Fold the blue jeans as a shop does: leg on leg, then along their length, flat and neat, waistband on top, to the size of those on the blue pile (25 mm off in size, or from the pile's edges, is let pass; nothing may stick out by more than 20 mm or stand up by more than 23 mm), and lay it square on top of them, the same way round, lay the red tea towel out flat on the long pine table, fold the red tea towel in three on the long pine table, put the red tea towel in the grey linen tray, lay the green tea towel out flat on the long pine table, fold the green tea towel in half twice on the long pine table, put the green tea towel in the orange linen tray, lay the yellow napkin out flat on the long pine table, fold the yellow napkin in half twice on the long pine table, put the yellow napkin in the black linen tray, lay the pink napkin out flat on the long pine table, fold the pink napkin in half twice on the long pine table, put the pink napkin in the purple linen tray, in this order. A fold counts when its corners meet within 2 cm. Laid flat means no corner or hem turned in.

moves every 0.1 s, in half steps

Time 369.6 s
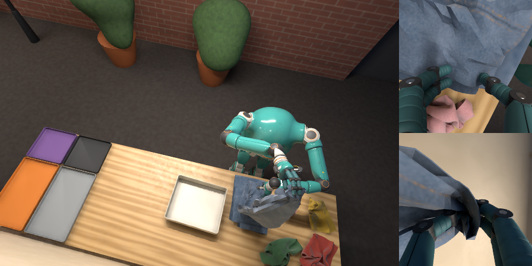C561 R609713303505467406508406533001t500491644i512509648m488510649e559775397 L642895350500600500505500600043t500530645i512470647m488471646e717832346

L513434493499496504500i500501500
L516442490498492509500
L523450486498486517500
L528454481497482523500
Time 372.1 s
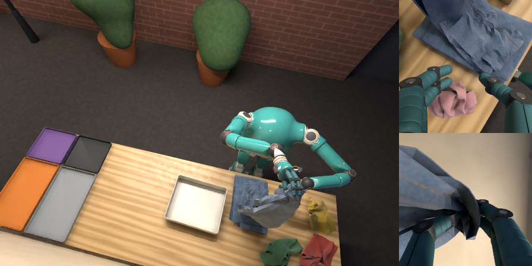C561 R609713302505467406508406533001t500491644i512509648m488510649e559775397 L662870336459590487470500595043t500531645i512471647m488470647e758824360

R496508491504500499500 L534472496495496512500
R495512489506500499500 L546460495492494516500
R493518489508500498500 L556446493491490523500
R494520491508500498500 L561434487492490525500
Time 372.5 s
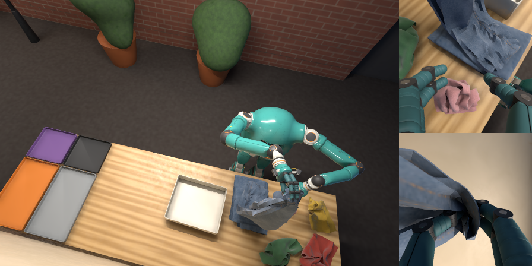C561 R608716300505472404507404528001t500490644i512509648m488510649e559776396 L672860334447583479465501594059t500539645i512463647m488463647e770819371

R496522493508500498500 L559426488490490527500
R497524495508500498500 L555426489490490527500
R497524497507500496500 L547426491490490527500
R496524499507500496500 L539424493490490525500
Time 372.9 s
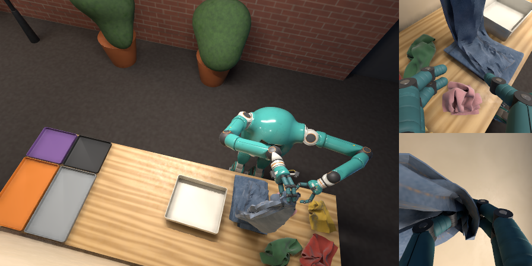C561 R607722299504478403505403522001t500490644i512508648m488509649e558777396 L683844332434569469458501591059t500539645i512462647m488463647e782807390

R499524504508500498500 L535420493489490523500
R502522510508500498500 L533418492489492521500
R506524515508500498500 L531416492489494521500
R505524521508500498500 L530418495491496521500
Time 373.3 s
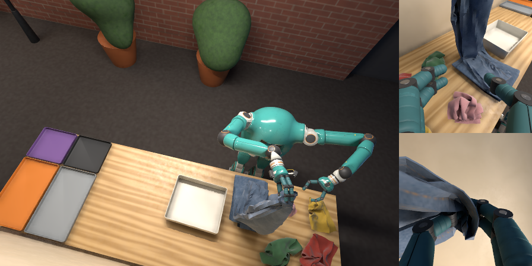C561 R608728301504484401504401516002t500490644i512508648m488509649e556778397 L690825330427555460452501588059t500539645i512462647m488463647e784793406

R505526528508500498500 L528414495491496521500e501470553
R508526533508500498500 L523412494489494521500
R508528535508500498500 L518412498488494519500
R507528537508500498500 L512412499490494519500
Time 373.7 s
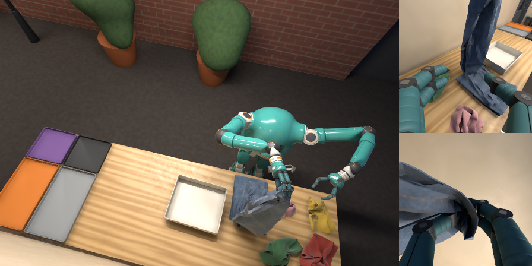C561 R609735308504490401502401510002t500490644i512508648m488509649e552778399 L694806329422540452448501586059t500539645i512462647m488463647e784788417

R507532539512500497500 L504412499492498516500
R507536539516500496500 L498412499491500514500
R510540543516500496500 L492410500493500512500
R509544547517500496500e488504509 L488410503495500512500
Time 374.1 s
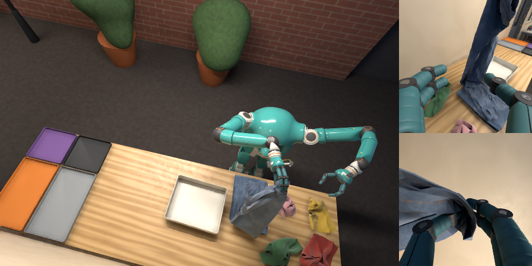C561 R611744317504501400500400499002t500490644i512508648m488509648e549778403 L693786329418529450448500585059t500539645i512462647m488463647e784788417

R511546553517500496500 L485408506495500512500
R511544555517502496500 L481408505492500510500
R511542553516502496500 L479422507494500510500
R511536547513500495500 L480436509496500509500
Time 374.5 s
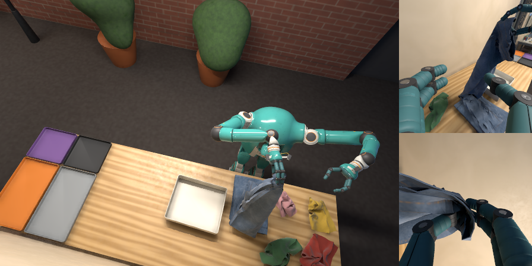C561 R613754329503512401497401488002t500489644i512507647m488509648e546778405 L689768330417521449448500585059t500539645i512462647m488463647e784790409

R510528535511500495500 L481452507496500507500
R506520523508500498500 L486466503
R503510512 L492484502
hold
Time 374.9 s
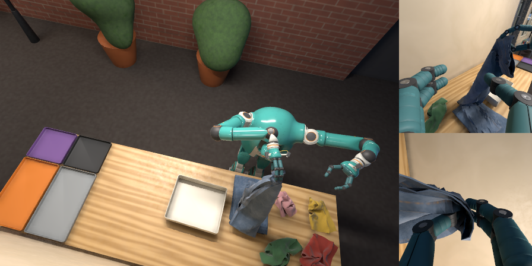C561 R614758333504517401496402483001t500489644i512507647m488509648e545778406 L687762331416518449448500585059t500539645i512462647m488463647e783795400

L500500500
hold
hold
hold
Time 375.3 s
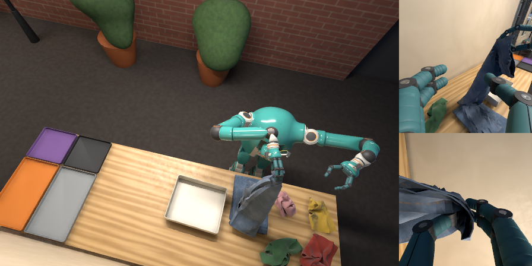C561 R614758333504517402496402483001t500489644i512507647m488509648e545778406 L687762331416518449448500585059t500539645i512462647m488463647e783795400

hold
hold
hold
hold
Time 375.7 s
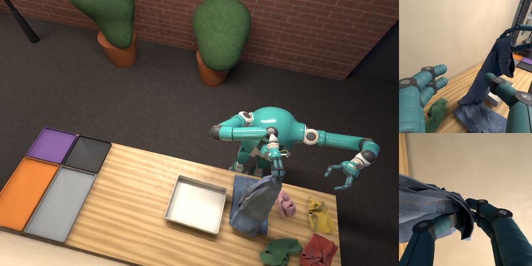C561 R614758333504517401496402483001t500489644i512507647m488509648e545778406 L687762331416518449448500585059t500539645i512462647m488463647e783795400

hold
hold
hold
hold
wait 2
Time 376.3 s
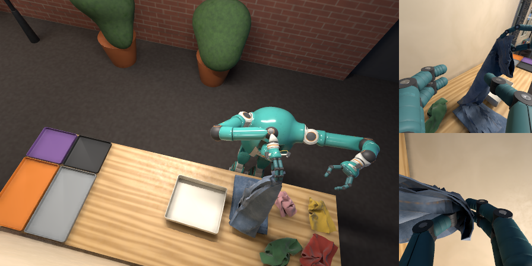C561 R614758333504517401496402483001t500489644i512507647m488509648e545778406 L687762331416518449448500585059t500539645i512462647m488463647e783795400

hold
hold
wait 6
R500498498 B498500500
R499498496 B497500500
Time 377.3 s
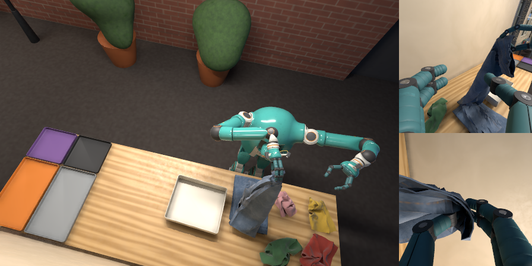C561 R614758332504517402496402483001t500489644i512507647m488509648e546778406 L687762331416518449448500585059t500539645i512462647m488463647e783795400

R499498494 B496500500
R498496492 B495500500
R497498488 B493500500
R497498486 B492500500
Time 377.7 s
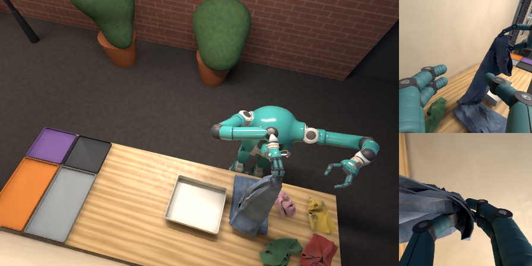C561 R614758332504517402496402483001t500489644i512507647m488509648e546779408 L687762333416518449448500585059t500539645i512462647m488463647e783795402

R496498484 B491500500
R498498482 B490500500
R497498480 B489500500
R495498479 B488500500
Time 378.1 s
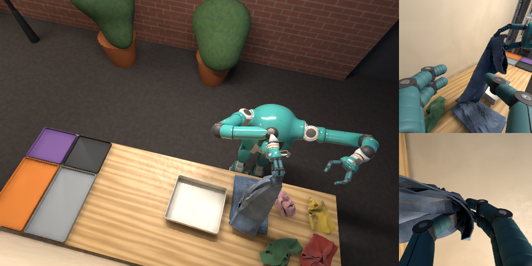C561 R614758332503517402496402483001t500489644i512507647m488509648e548780411 L688762338416518449448500585059t500539645i512462647m488463647e784795406

R494498477 B487500500
R494498475 B486500500
R494498475 B485500500
R493498473 B485499500
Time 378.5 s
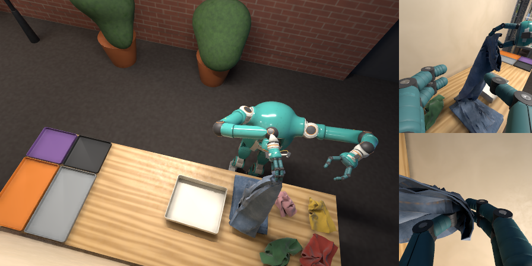C561 R614758333504517402496402483001t500489644i512507647m488509648e550781415 L690762344416518449448500585059t500539645i512462647m488463647e786795412

R493498471 B485499500
R492498469 B484500500
R492498469 B483500501
R495498470 B483500501
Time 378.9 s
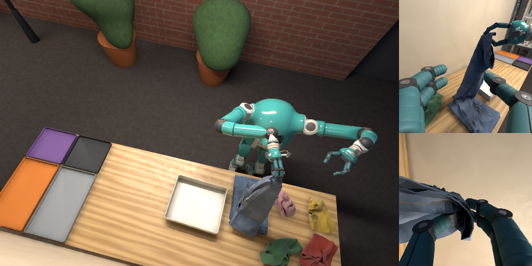C561 R614758332504517402496402483001t500489644i512507647m488509648e553782420 L692762351416518449448500585059t500539645i512462647m488463647e787795419

R493498473 B483500500
R493498469 B483500500
R492498467 B483500500
R493498469 B484500500
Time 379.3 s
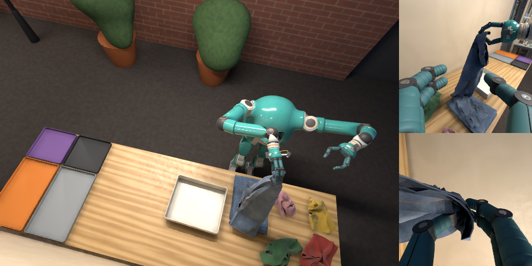C561 R614758333504517402496402483001t500489644i512507647m488509648e556783424 L693762358416518449448500585059t500539645i512462647m488463647e789795426

R493498471 B484500500
R495498470 B484500500
R493498471 B484500500
R493498473 B485500500
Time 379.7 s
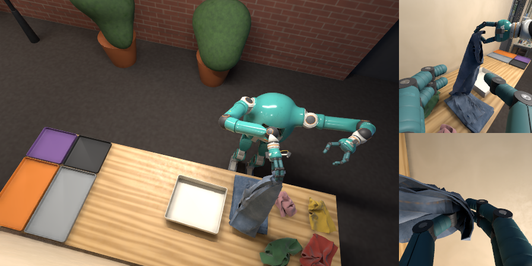C561 R614758333504517402496402483001t500489644i512507647m488509648e560784429 L695762365416518449448500585059t500539645i512462647m488463647e791795433

R494498475 B486500500
R496498474 B487499500
R494498477 B487499500
R493498479 B488500500
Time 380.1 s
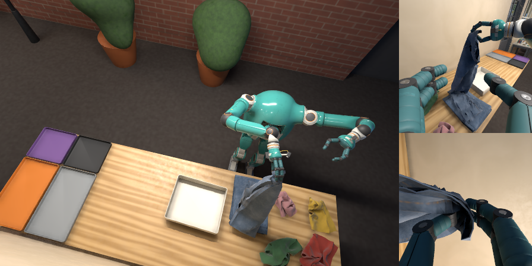C561 R614758333504517402496402483001t500489644i512507647m488509648e563785433 L696762371416518449448500585059t500539645i512462647m488463647e792795439

R496498482 B489500500
R500498482 B490500500
R496500482 B491500500
R495498487 B493500500
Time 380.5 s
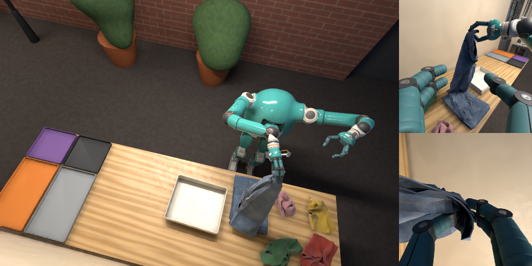C561 R614758333504517402496402483001t500489644i512507647m488509648e566785436 L697762375416518449448500585059t500539645i512462647m488463647e793795443

R498498490 B494500500
R500498492 B495500500
R499498494 B496500500
hold
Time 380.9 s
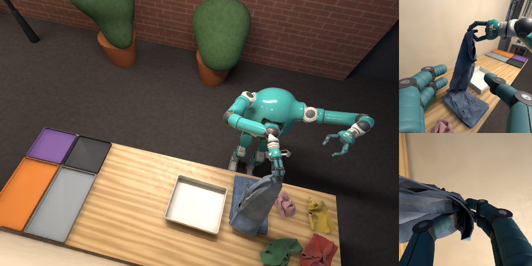C561 R614758333504517402496402483001t500489644i512507647m488509648e567785437 L697762377416518449448500585059t500539645i512462647m488463647e793795445

R500498498
hold
hold
hold
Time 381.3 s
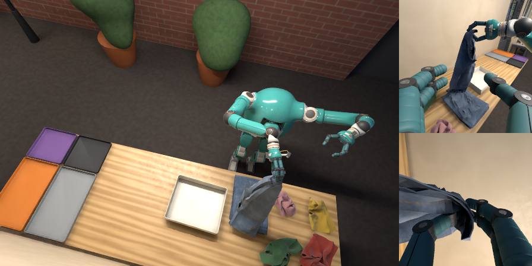C561 R614758332504517402496402483001t500489644i512507647m488509648e568785437 L697762376416518449448500585059t500539645i512462647m488463647e793795446

hold
R500498502
R500500500
hold
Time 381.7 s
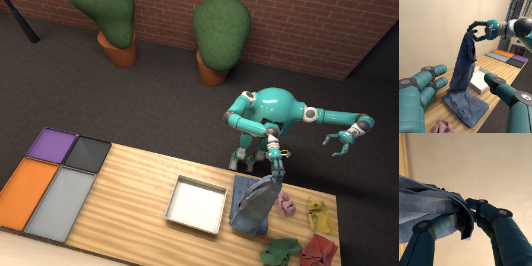C561 R614758333504517402496402483001t500489644i512507647m488509648e568785437 L697762377416518449448500585059t500539645i512462647m488463647e793795446

hold
hold
hold
E500488
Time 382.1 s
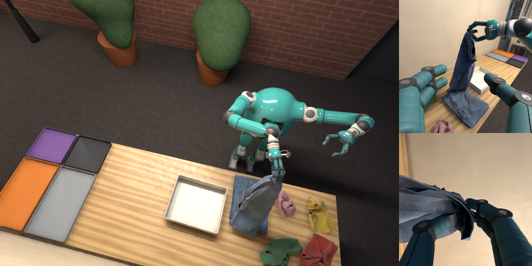C561 R614758333504517401496402483001t500489644i512507647m488509648e568785437 L697762377416518449448500585059t500539645i512462647m488463647e793795446

E500462
E500430
E500406
E500399
